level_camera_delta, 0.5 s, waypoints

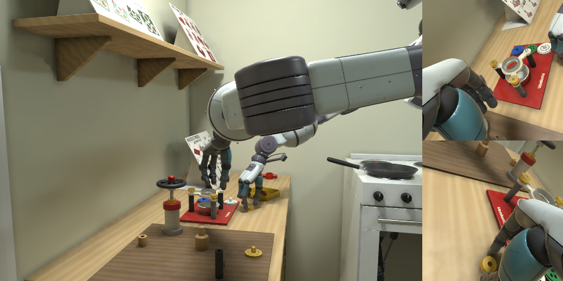R 159 425 1391, 0 100 -1, -77 0 -64, 20, tips 22 30 153, 23 87 155, 8 54 93. L 18 268 1114, 0 100 0, 52 0 -85, 49, tips 21 -23 153, 30 -93 155, 6 -93 154. Base. Camera 457, 0 12 99, 100 1 0

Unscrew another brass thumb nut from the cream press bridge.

R484438498501524501501t500500500i500500500m500500500 L500500500500500500501t500500500i500501500m500501500 B500500500
